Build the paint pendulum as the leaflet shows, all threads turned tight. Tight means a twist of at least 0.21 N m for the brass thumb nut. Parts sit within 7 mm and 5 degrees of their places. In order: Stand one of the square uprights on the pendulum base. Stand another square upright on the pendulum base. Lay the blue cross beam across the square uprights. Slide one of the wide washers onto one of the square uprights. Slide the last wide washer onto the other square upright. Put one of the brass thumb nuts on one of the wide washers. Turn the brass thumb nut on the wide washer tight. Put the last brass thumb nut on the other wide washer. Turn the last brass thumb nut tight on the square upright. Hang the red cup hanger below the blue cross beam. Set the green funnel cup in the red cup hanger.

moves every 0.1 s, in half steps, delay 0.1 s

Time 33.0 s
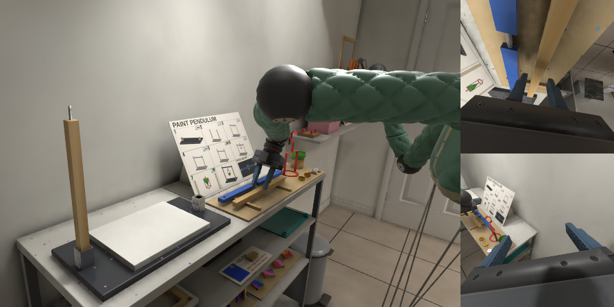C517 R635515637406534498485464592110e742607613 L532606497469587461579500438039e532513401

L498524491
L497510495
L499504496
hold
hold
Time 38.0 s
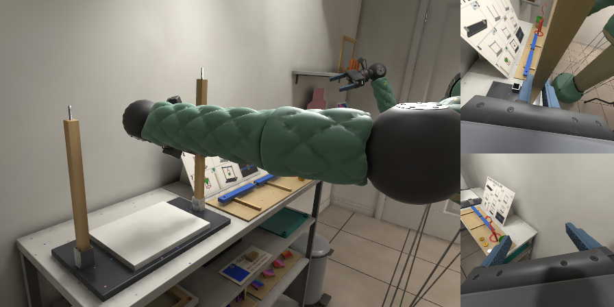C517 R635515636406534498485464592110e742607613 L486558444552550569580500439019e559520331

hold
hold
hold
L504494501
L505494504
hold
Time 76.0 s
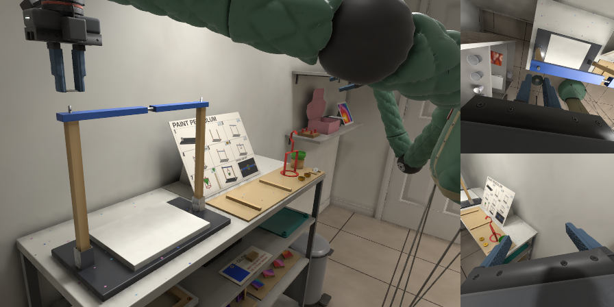C517 R635515636406534498485464592110e742607613 L428516389500600500561500579023e547488352

L495514509
L493520510
L496518507
L501512504
L504504501
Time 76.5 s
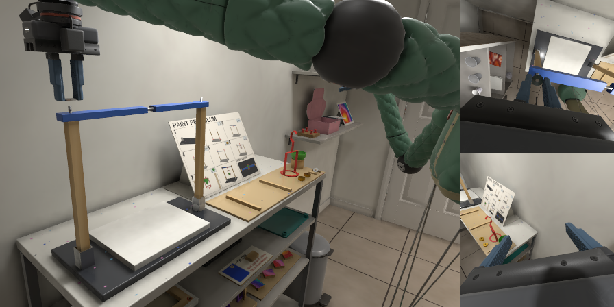C517 R635515636406534498485464592110e742607613 L426520391500600500561500579023e546490354

L504500501
hold
hold
hold
hold
hold
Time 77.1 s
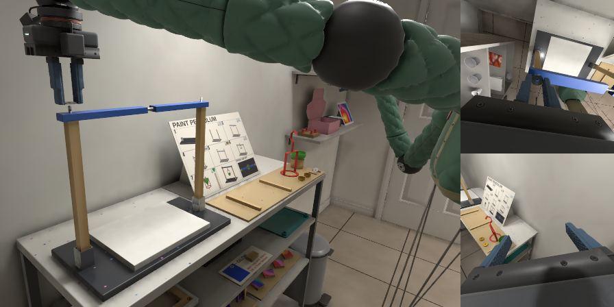C517 R635515636406534498485464592110e742607613 L426522391500600500561500579023e546490354

L504500499
L504504499
L504506501
L504506501
L504506501
L504504499
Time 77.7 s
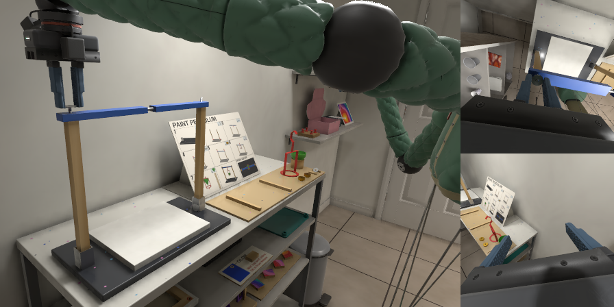C517 R635515636406534498485464592110e742607613 L426524391500600500561500579023e546491354

L504504499
L504504499
L504506501
L504506501
L504496501
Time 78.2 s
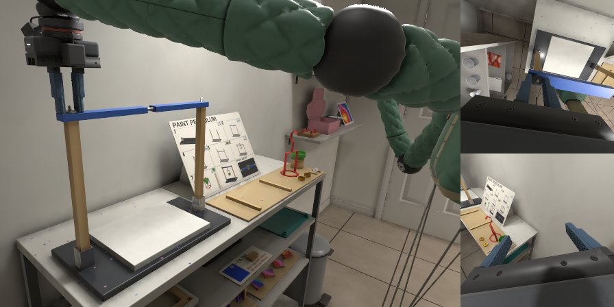C517 R635515636406534498485464592110e742607613 L426526391500600500561500579023e546492353

hold
hold
hold
hold
hold
L504496499500500500510
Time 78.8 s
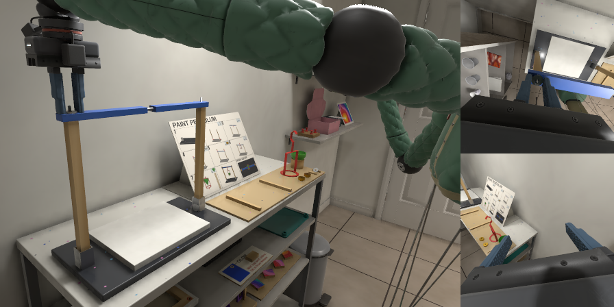C517 R635515636406534498485464592110e742607613 L426526391500600500561500579023e546492353

L504496501500500500507
hold
L504486501
L504472499
L511448505499498502500
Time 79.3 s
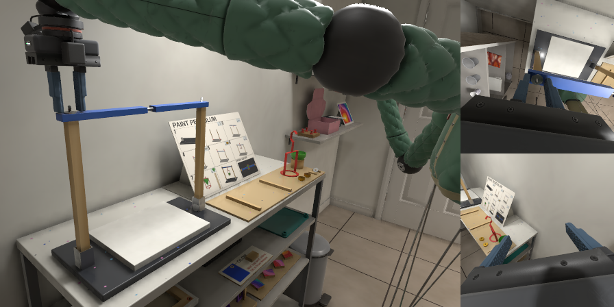C517 R635515636406534498485464592110e742607613 L426524391500600500561500579030e546491354

L519430512498494506500
L543446530499490510500
L573480549500486513500
L589508558502482513500
L593516561504482514500
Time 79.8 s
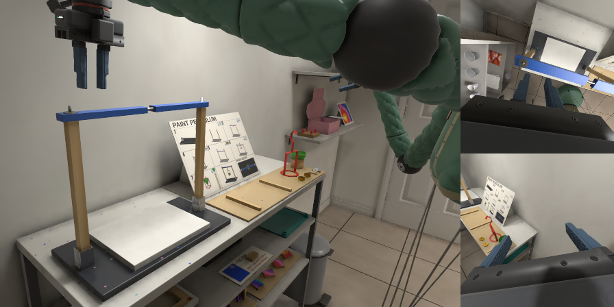C517 R635515636406534498485464592110e742607612 L437515398492600499554505584030e551490345

L592518563505482512500
L591518565505482512500e526514460
L593518567507484512500e522508467
L593516565507484511500
L594516561508482509500
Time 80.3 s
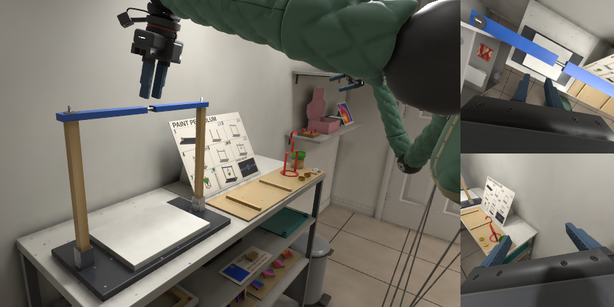C517 R635515636406534498485464592110e742607613 L461520415479598501538507592030e560494329

L594518563508482509500
L594518563508484507500
L592518563509486505500
L594518563510484503500e500500500
L592516563510484501500
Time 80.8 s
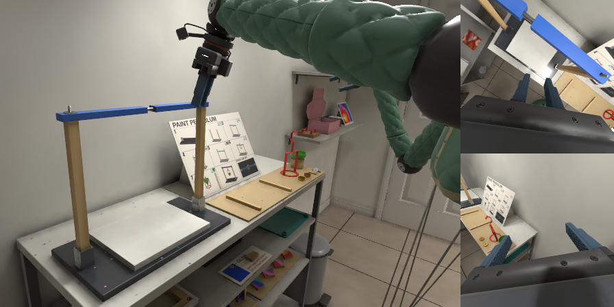C517 R635515636406534498485464592110e742607613 L488526433471596505521502598030e565497323

L596516564511484499500
L596518564511486497500
L594516563512486495500
L594516561512486493500
L595518559513486491500e480500525
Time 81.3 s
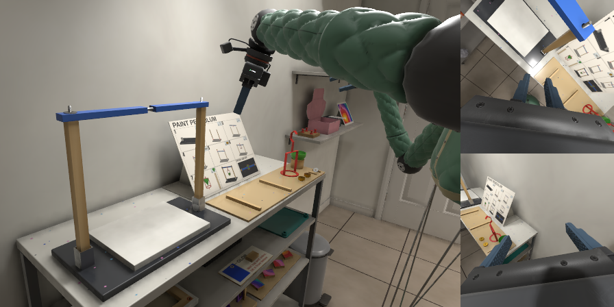C517 R635515636406534498485464592110e742607613 L510530449472595510509492599030e564498324

L596518562514486489500e479492529
L598518564512486489500
L596520564512486487500
L593520567512486487500
L589522566510486486500
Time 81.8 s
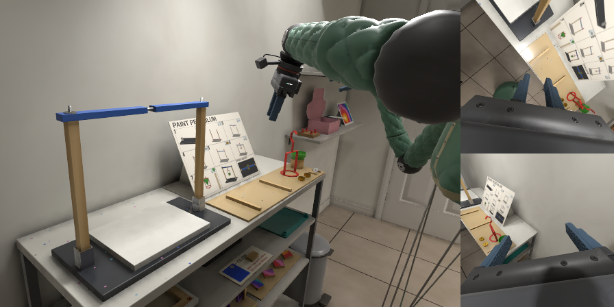C517 R635515637406534498485464592110e742607613 L538536468480596518492480598030e557498333

L586526569510488486500e461500561
L583528573510486486500e459500569
L579530571509486484500e458506577
L578534575507486483500e455514583
L573536578506486485500e456514593
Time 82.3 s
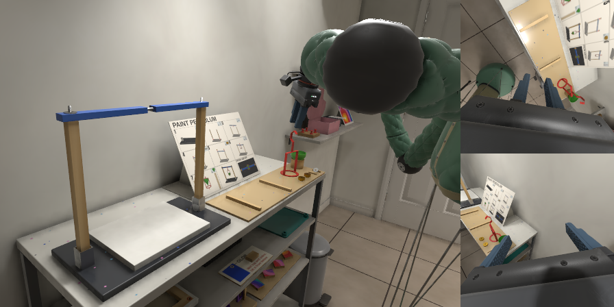C517 R635515637406534498485464592110e742607613 L558544486489597523478475594030e549498347

L570538581505484485500e456516600
L565544582505484485500e460520601
L560544580505484485500
L557544582503484484500
L554548585500484485500
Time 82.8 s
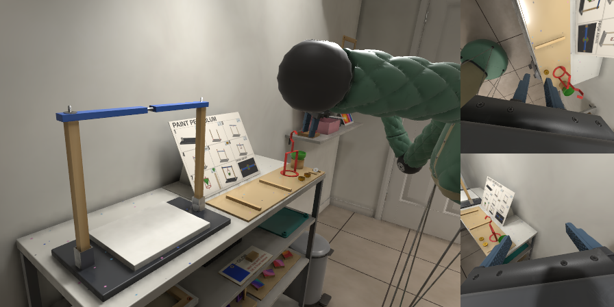C517 R635515637406534498485464592110e742607613 L575556509499597525461476589030e538502372

L552550586500484485500e476536610
L550550586500484485500e483536608
L548548583500484485500e490540605
L548548583500484485500e495548603
L546546583501484488500e500546600
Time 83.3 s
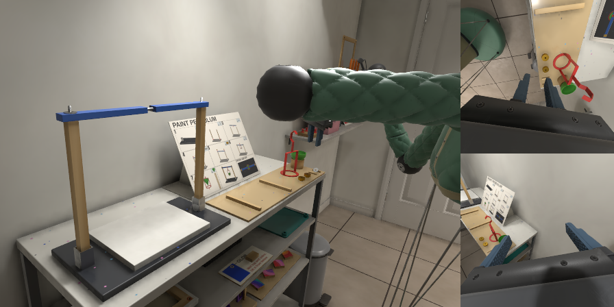C517 R635516637406534498485464592110e742607613 L589570533508596525445484582030e532511402

L548548583501484488500e505548602
L550548586500484487500
L550548586500484487500
L546548583500482487500
L546548585499482489500e524548597
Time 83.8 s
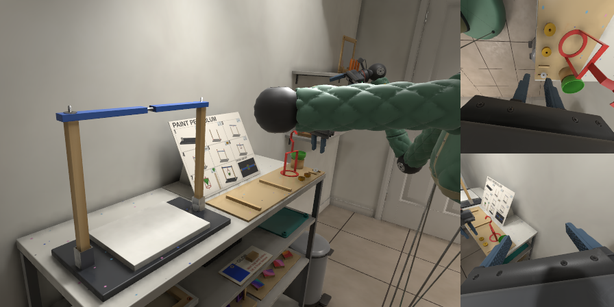C517 R635516637406534498485464592110e742606613 L602584557516595526431492572030e534523429

L541552579499484489500e526548587
L537560573499486489500e529556577
L521566556500488494500e525554555
L504564537501492496500
L495552517
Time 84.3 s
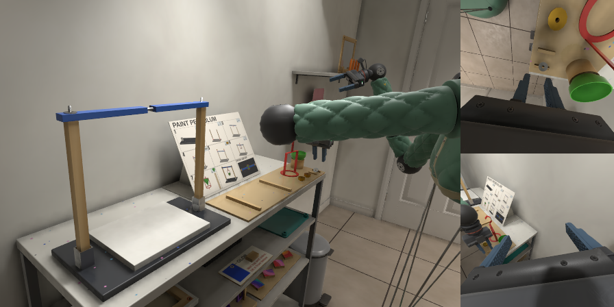C517 R635516637406534498485464592110e742606613 L610600576521594526422500563030e540536450

L493538504
L494520498
L497508497
L499500498
hold
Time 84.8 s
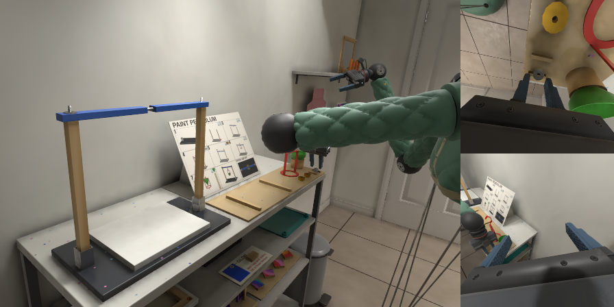C517 R635515637406534498485464592110e742606613 L609608578521594527422500562030e542542451

hold
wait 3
L499498496
L497498495
hold
hold
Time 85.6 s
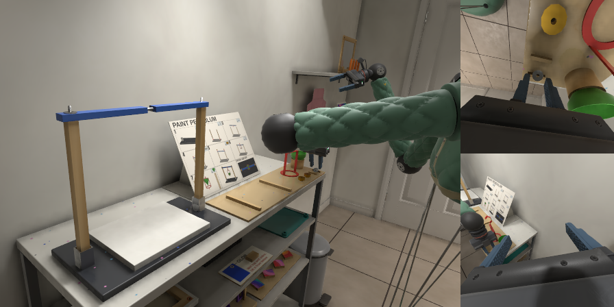C517 R635515637406534498485464592110e742606613 L608608578521594527422500562030e542542450

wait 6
L501500496
L501504496
L501508496
L501508496
L502508499
